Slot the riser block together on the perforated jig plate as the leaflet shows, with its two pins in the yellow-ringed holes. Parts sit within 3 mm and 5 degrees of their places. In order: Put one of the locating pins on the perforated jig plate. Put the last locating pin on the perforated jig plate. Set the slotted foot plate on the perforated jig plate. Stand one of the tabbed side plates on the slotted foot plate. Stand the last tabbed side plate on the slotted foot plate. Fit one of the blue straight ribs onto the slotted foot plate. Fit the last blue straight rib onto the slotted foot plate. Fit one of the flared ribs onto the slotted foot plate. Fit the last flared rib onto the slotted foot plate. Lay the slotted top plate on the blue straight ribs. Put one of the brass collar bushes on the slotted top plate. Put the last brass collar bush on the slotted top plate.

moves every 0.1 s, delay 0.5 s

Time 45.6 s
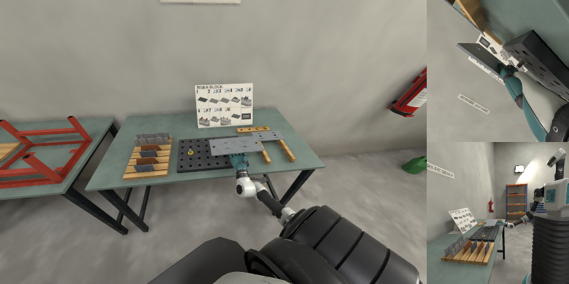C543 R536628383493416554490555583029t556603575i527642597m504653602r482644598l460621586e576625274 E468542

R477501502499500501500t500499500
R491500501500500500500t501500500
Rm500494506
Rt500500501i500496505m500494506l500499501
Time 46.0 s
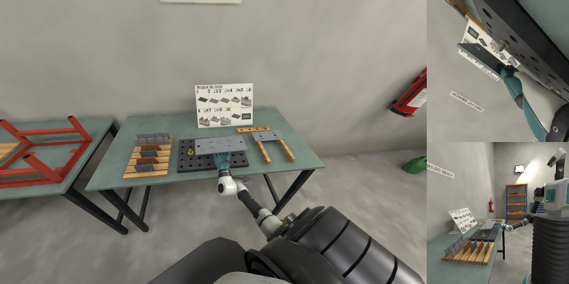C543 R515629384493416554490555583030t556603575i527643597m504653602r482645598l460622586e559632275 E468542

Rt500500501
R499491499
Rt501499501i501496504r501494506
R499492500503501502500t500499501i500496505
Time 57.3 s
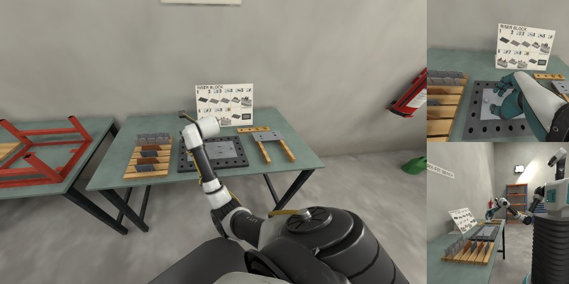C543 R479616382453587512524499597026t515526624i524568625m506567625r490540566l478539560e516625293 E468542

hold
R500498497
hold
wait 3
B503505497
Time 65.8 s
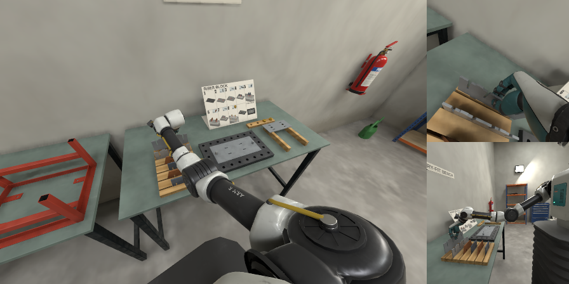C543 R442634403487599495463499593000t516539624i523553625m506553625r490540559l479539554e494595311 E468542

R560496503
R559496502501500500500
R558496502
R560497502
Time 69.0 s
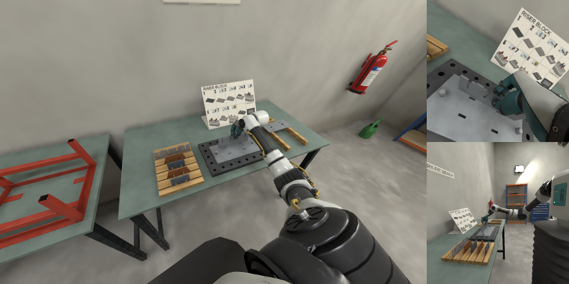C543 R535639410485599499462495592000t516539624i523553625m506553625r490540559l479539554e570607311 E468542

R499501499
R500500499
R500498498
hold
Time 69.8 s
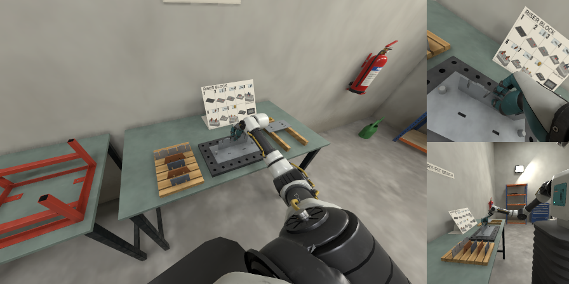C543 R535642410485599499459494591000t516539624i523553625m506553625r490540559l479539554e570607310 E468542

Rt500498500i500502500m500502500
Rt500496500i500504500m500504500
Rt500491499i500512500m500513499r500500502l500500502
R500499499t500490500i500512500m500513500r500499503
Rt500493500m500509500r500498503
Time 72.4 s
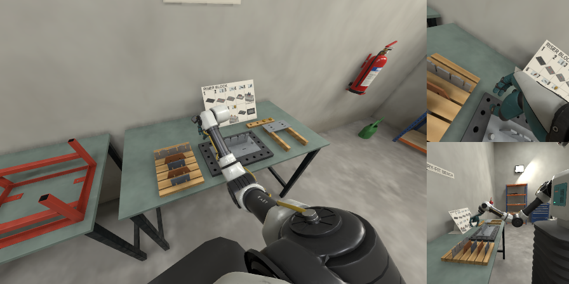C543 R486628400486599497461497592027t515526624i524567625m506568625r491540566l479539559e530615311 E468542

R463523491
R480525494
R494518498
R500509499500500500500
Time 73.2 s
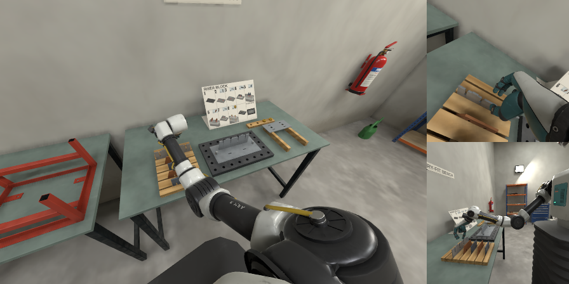C543 R446637392487599495462499592027t515526624i524567625m506568625r491540566l479539559e497608302 E468542

R499514499
R500519499i500495500m500495500
R500516499500501500500t499503500i500495500m500495500
R500510498t499503500i500495500m500495500
Rt500503500i500494500m500495500
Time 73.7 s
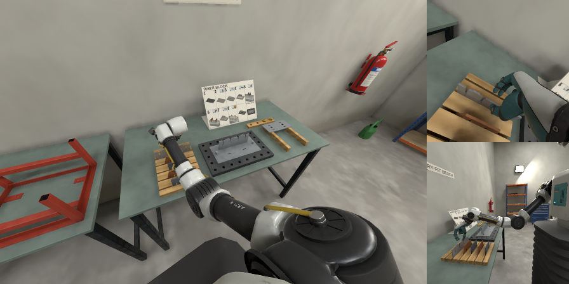C543 R446639392487599495462499592026t515526624i524567625m506567625r491540566l479539559e497608302 E468542

Rt500503500i500494500m500495500
Rt500503500i500494500m500495500
R500498499t500504500i500495499m500495500
Rt500504500m500496500
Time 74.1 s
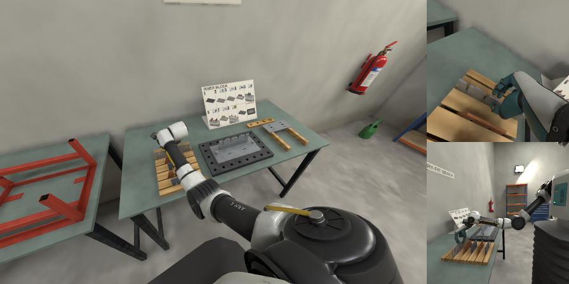C543 R446646392487599495463500593014t515531624i524560626m506560625r491540566l479539559e498609301 E468542

Rt500503499i499497499m500498499
Rt501513496i498493498m499495497r500500498l500500498
Rt502522491i497489495m499491494r500500497
Rt503524490i497488495m499490494l500500497
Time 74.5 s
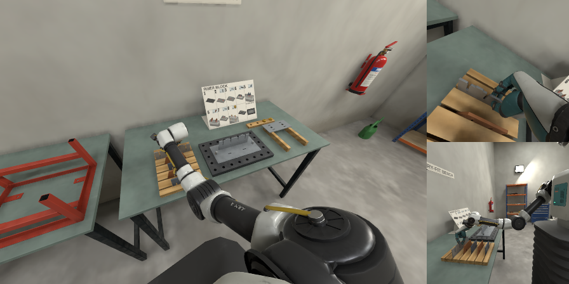C543 R446646392487599495463500593004t515534624i524553626m506554625r491540566l479539559e498610301 E468542

Rt503524490i496487495m499489494r500500497
Rr499500497l501501498
Ri496487494l501501498
Rt504523490r500500498
Rt504524490
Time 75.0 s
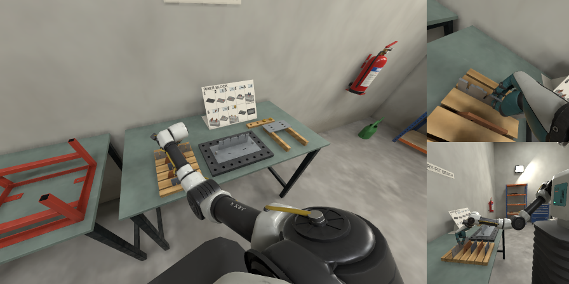C543 R446646392487599495463500593000t515536624i524551625m506552625r491540564l479539558e498609301 E468542

hold
hold
Rt503524490
hold
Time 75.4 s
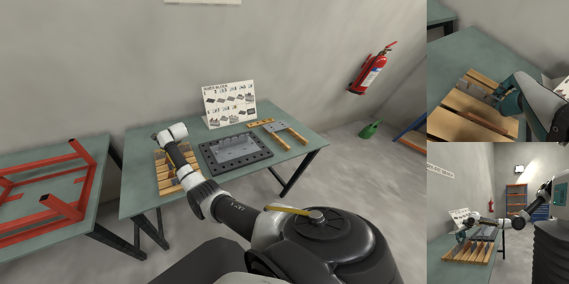C543 R446646392487599495463500593000t515536624i524551626m507551625r490540560l479540555e498609301 E468542

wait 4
R500488499
R500475499
R499456499
R500443499
R507439499
R517443500
R534459501
R547474502500500500500
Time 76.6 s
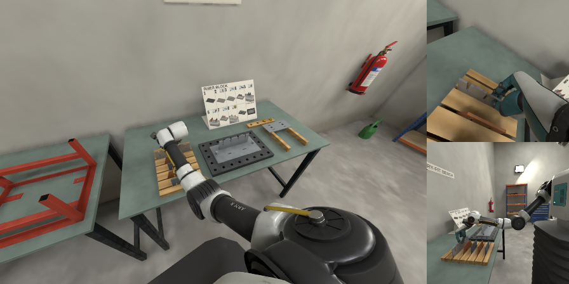C543 R446643392487599495463500593000t515537624i524551625m507551625r490540560l479540554e498609301 E468542

R557489503
R560494503501500500500
R560497503
R559496502
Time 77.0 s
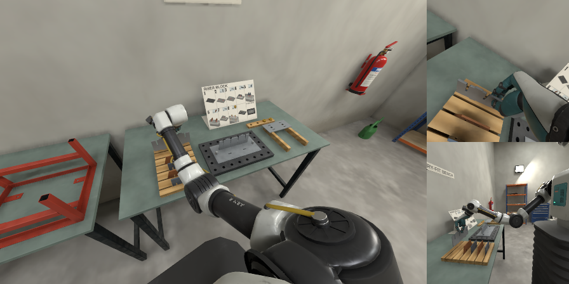C543 R449622392487599496463499593000t515537624i524550625m507552625r490540560l479540554e496605305 E468542

R559496502500500500500
R559496502
R559497502501500500500
R560497503
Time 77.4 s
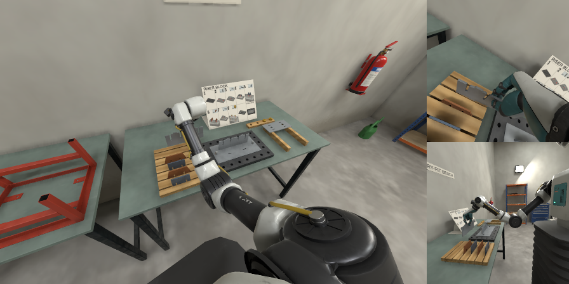C543 R470616393487599496463499593000t515537624i524550625m507552625r490540560l479540554e510610309 E468542

R559497503
R559496503500500501500
R559496502
R557498502
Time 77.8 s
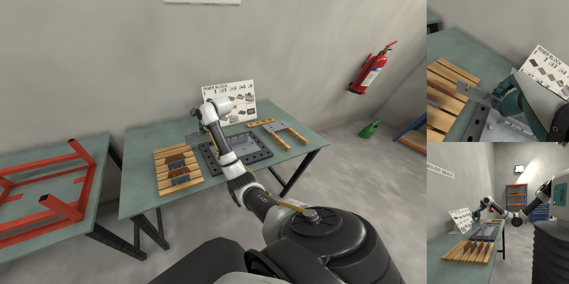C543 R493616395486599497463498593000t515537624i524550625m507552625r490540560l479540554e533614312 E468542

R550509501501501500500
R540522501
R522534500
R508539500
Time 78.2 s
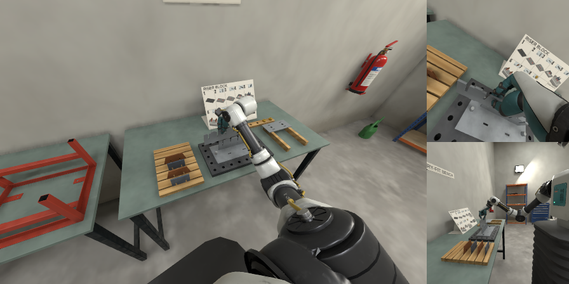C543 R517617397486599498463497593000t515537624i524550625m507552625r490540560l479540554e564609312 E468542

R500537499
R499528499
R500515498
hold
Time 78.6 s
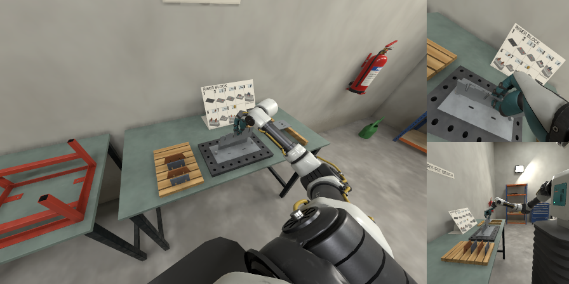C543 R537621398486599499463496593000t515537624i524550625m507552625r490540560l479540554e589595306 E468542

hold
hold
hold
R499497500500501500500
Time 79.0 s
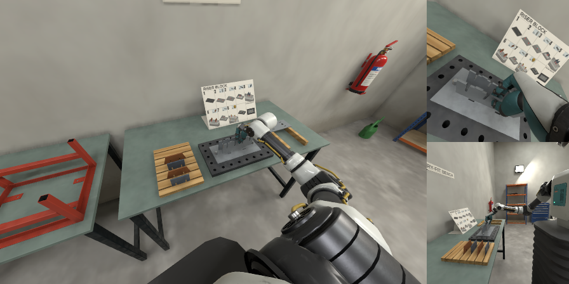C543 R540637398486599499463496593000t515537624i524550625m507552625r490540560l479540554e587601303 E468542

R498499501500503500500
R498500502500504500500
R498502500
R500502499
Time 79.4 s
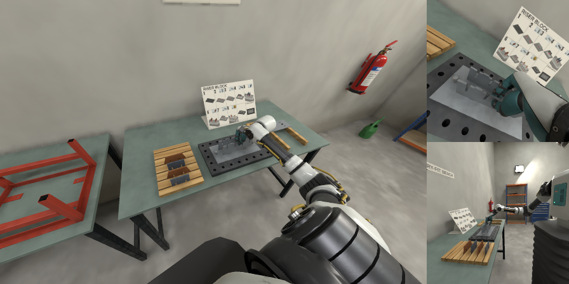C543 R540639398486599499464496593000t515537624i524550625m507552625r490540560l479540554e587602302 E468542

R500503499
R500501499
hold
R500497498
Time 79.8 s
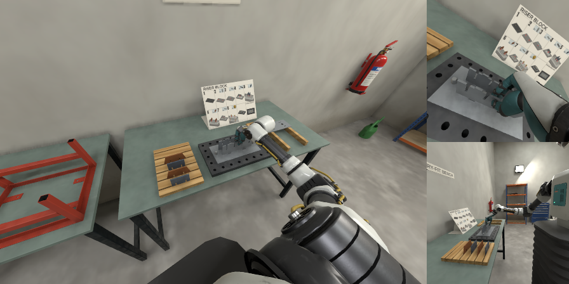C543 R539639399485599499467496594000t515537624i524550625m507552625r490540560l479540554e585604302 E468542

hold
hold
hold
hold
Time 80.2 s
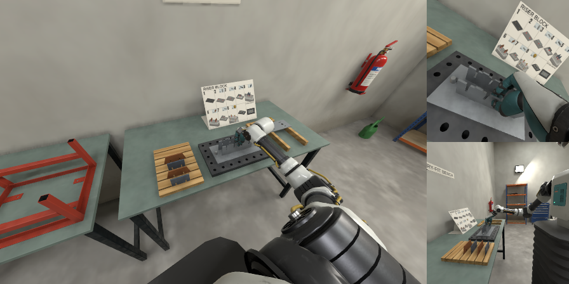C543 R539642399486599499467496594000t515537624i524550625m507552625r490540560l479540554e584605302 E468542

R499499499t503517494i497491496m499492496
Rt501505499i499497499m500498499
Rt500499500i500501500m500501500
Rt500497500i500504500m500504500
Rt500495500i501507500m500507500
Rt500492500i500512500m500511500r500500502l500499502
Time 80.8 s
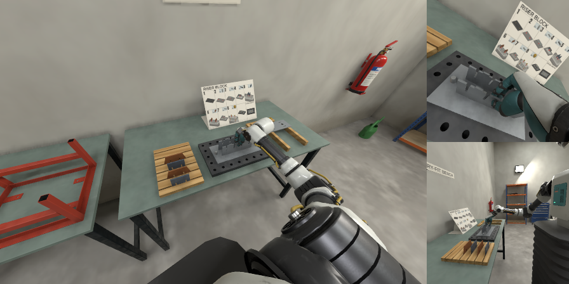C543 R539642399486599499467496594000t515537624i524550625m507552625r490540560l479540554e584605302 E468542

Rt500495500i499509500m500508500r500500504
Rt501500500i499505500
R500497499t500502500r499501503l500500502
R500494499t500502500r500500502
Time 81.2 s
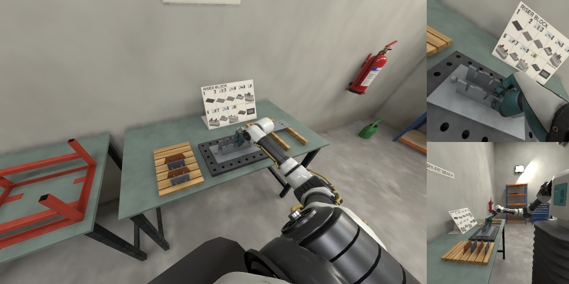C543 R539642399486599499467496594004t515534624i524552625m507553625r490540560l479540554e584606302 E468542

R499490499r500500502l500500502
R499483499l500500502
R499475499
R500467499
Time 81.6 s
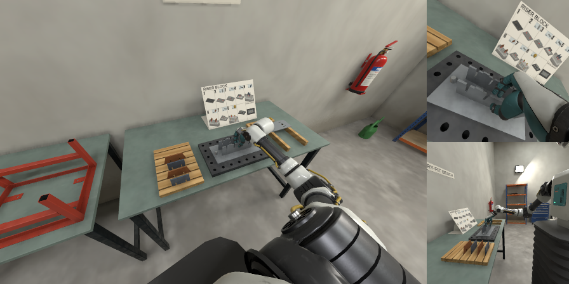C543 R539642399486599499467496594020t515528624i524563625m507564625r491540563l479539556e584606302 E468542

R499464499
R500469499
R499477499
R499488499
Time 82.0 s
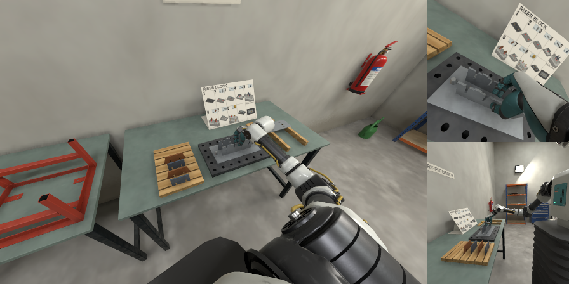C543 R539639399486599499467496594018t515530624i524563625m507564625r490540565l479539559e585604303 E468542

hold
hold
hold
hold
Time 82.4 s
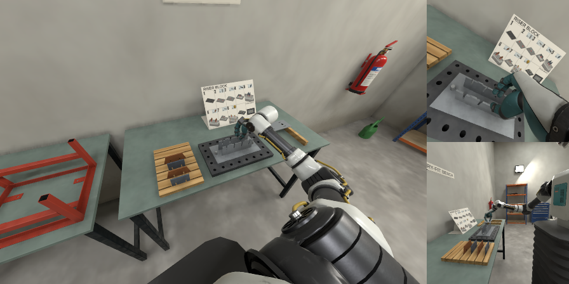C543 R539626399486599499467496594018t515530624i524563625m507564625r490540566l479539559e589597305 E468542

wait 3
B499500501
B492498508
B481494521
B469489535
B459486545
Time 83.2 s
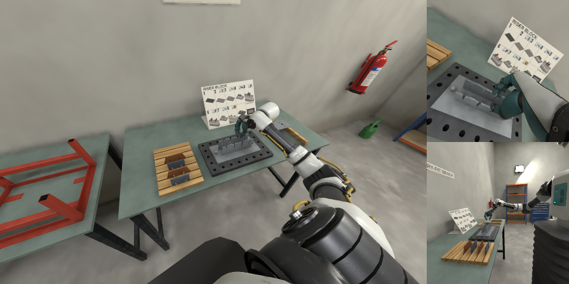C543 R539624399486599499467496594018t515530624i524563625m507564625r490540566l479539559e589596306 E468542

B453483551
B451483553
B453483552
R498500501 B460486544
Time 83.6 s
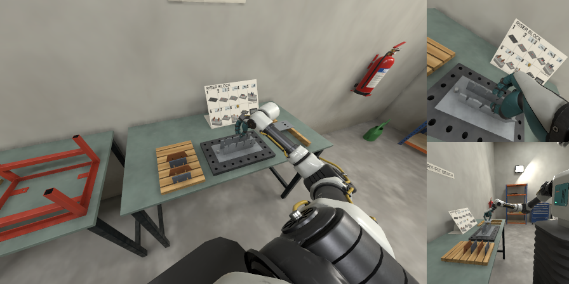C543 R540624399486599499467496594018t515530624i524563625m507564625r490540566l479539559e591596304 E468542

B470489534
B483494520
hold
hold
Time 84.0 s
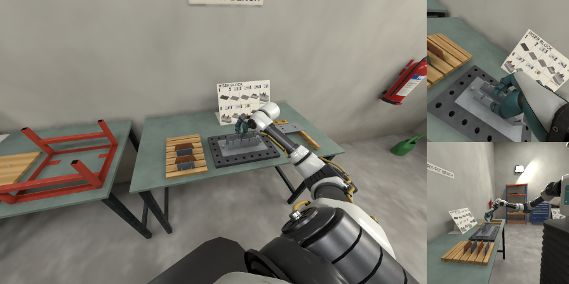C543 R539624400486599499467496594018t515530624i524563625m507564625r490540566l479539559e589595307 E468542

hold
hold
hold
hold
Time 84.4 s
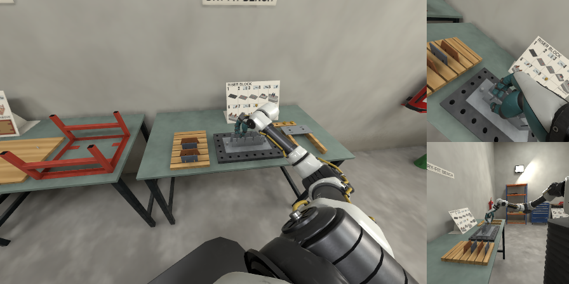C543 R538624400485599499467496594018t515530624i524563625m507564625r490540566l479539559e587597307 E468542

hold
hold
hold
R486499495500501500500t500496500i500504500m499504500
